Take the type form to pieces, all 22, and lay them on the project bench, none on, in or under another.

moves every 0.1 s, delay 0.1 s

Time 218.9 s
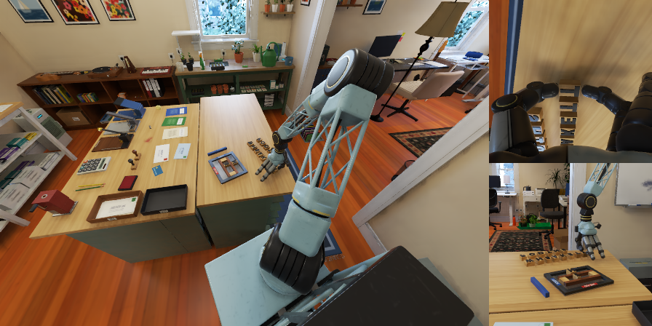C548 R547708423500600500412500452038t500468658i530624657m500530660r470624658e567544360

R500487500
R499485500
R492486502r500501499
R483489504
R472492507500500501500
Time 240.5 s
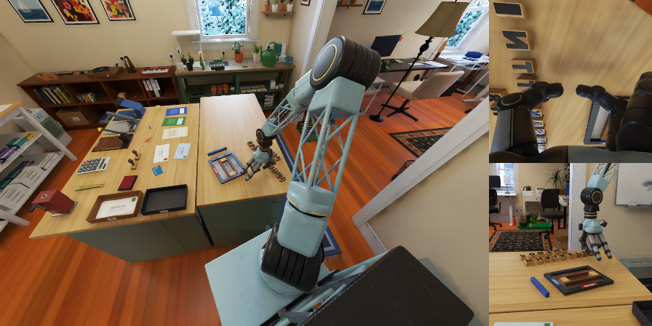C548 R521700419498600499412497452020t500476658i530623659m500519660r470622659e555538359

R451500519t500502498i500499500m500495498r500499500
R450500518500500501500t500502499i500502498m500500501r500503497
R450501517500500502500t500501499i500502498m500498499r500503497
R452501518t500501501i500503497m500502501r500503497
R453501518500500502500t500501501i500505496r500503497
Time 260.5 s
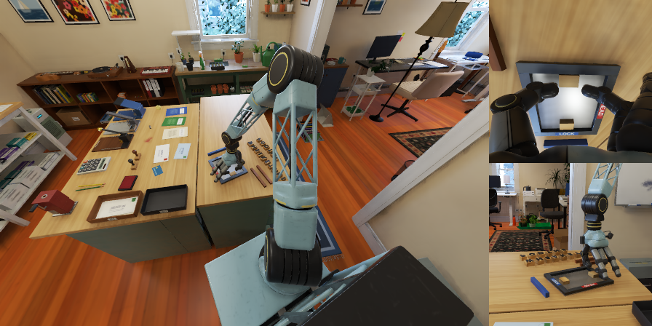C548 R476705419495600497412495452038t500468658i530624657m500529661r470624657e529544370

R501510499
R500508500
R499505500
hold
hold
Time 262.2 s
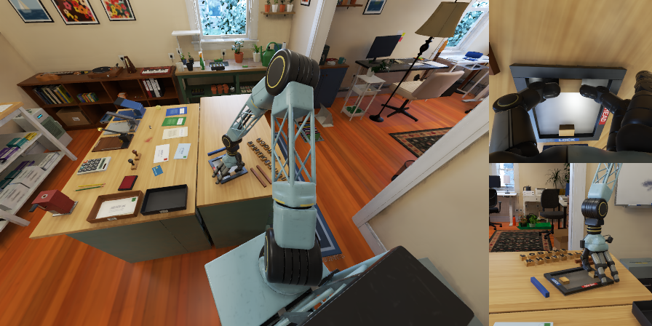C548 R476709419495600497413494452032t500471658i530616664m500526660r470615665e528546373

Ri500492505r500492505
Ri500492505r500492505
R500498500i500494504r500493504
R500496500i500494504r500494504
R500493500
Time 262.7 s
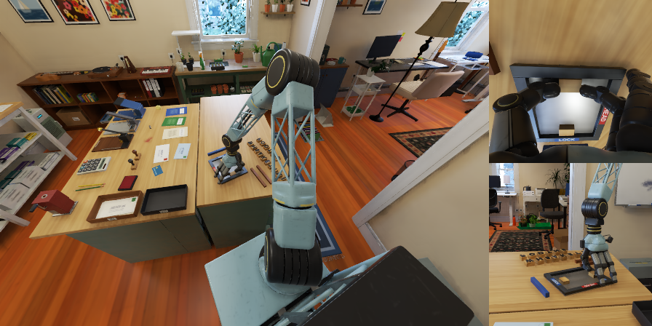C548 R476708418495600497413494452032t500471658i530605671m500526660r470604672e528546373

R500491500i500498501
R500489500
R500489500
R500491500
R501494500
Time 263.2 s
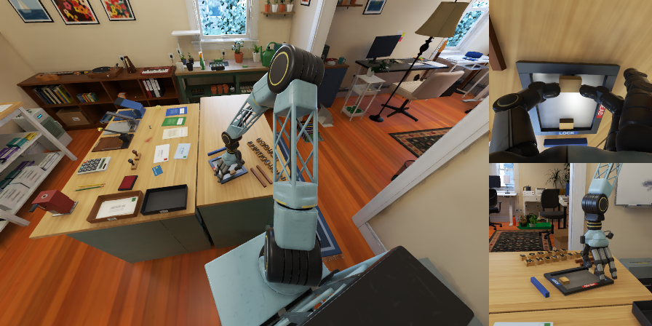C548 R476704419495600497413495452032t500471658i530602673m500526660r470601674e529543370

hold
R500498500i500499500
hold
hold
R506492494i500499500
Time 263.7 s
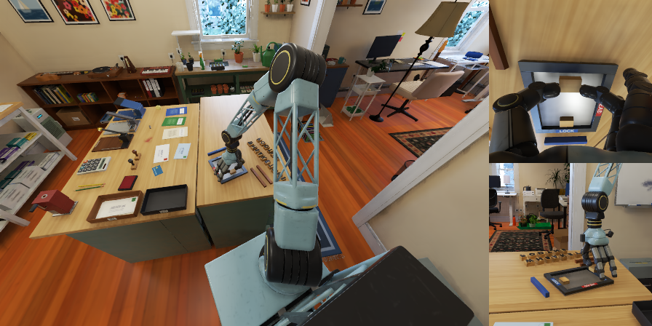C548 R477702419495600497413494452032t500471658i530601673m500526660r470601674e530542369

R513486488
R522486479
R528494473
R534500468
R538501466
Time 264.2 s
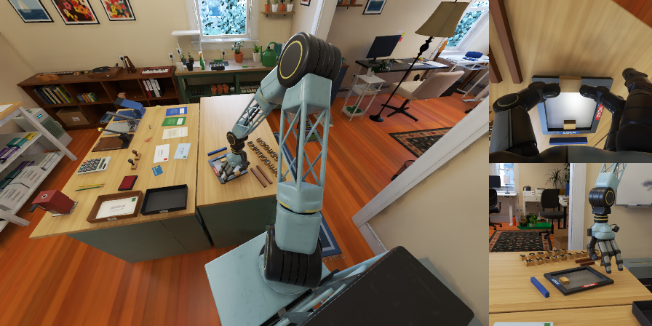C548 R486698410495600498413495452032t500471658i530600673m500526660r470601674e534536362

R536501466
R532502470
R525508476
R518515483
R510518491
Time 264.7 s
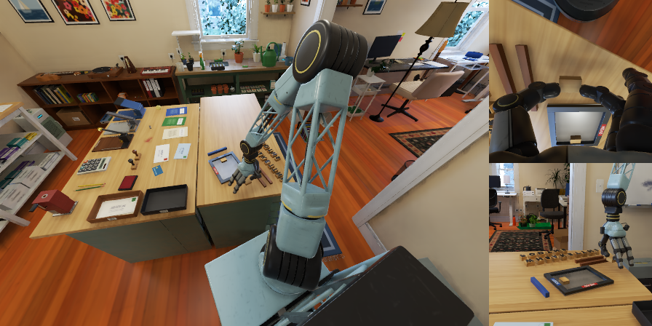C548 R501700395495600498413494452032t500471658i530600673m500526660r470601674e541530354

R504517497
R501514499
R500512500500500499500
R499509500
R499507500
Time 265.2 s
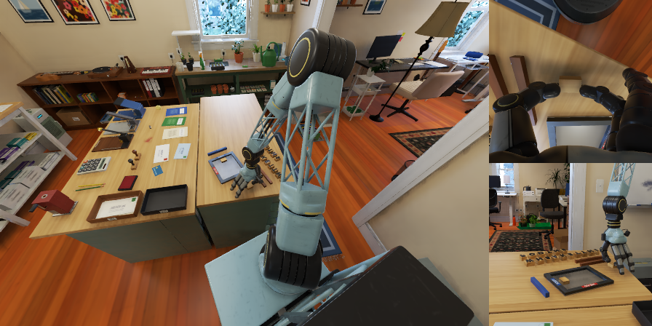C548 R503708393495600497413495452032t500471658i530600673m500526660r470601674e539534359

R500504500
R500503500
hold
hold
hold
Rt500502499m500498499
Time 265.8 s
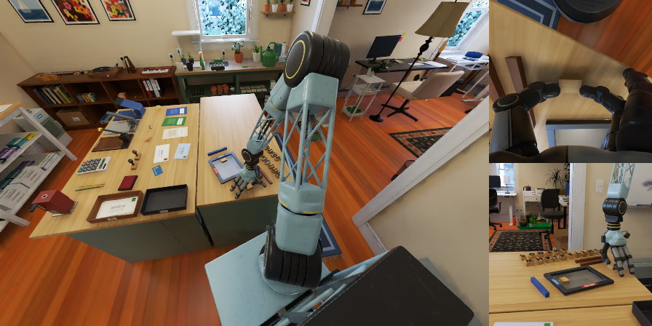C548 R503710393496600497412495452033t500470658i530600673m500526660r470601674e537535360

Rt500500501m500499500
Rt500499500m500501500
hold
Rt500498500m500502500
Rt500498500m500502500
Rt500497500m500503500
Rt500498500i500511494r500511493
Rt500499500i500515491m500502500r500516490
Ri500516490r500516489
Ri500514490r500514490
Ri500510492r500509492
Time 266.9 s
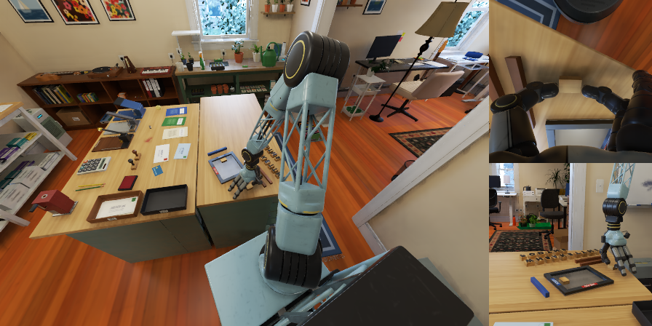C548 R503710393496600497412495452039t500468658i530615664m500530660r470616664e537535361

Ri500507494r500507494
hold
hold
R500496500e506498497
R500492500
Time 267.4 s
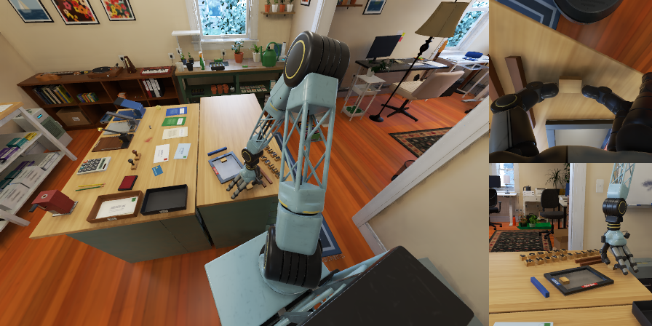C548 R503710393496600497412495452039t500467658i530624657m500530660r470624657e537535361

R501487500
R499484501
R495485507
R489489514
R482492524
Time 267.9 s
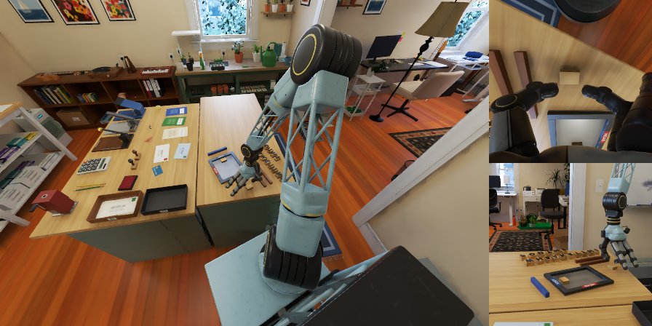C548 R501703395496600498413495452039t500467658i530624657m500530660r470624657e540532356

R475494531
R470496537
R467499541
R466499544
R465499544
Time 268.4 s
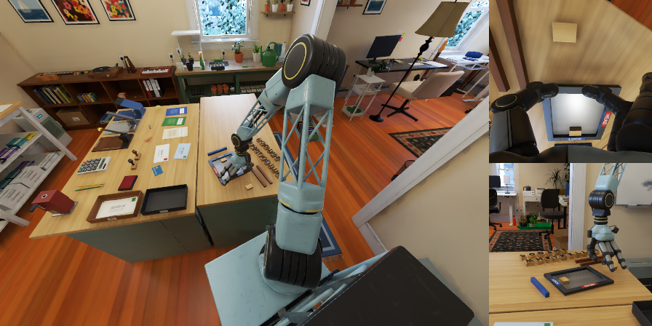C548 R488701412496600497412495452039t500467658i530624657m500530660r470624657e537537363

R465499543
R465500543
R465500543
R465500543
R468501540
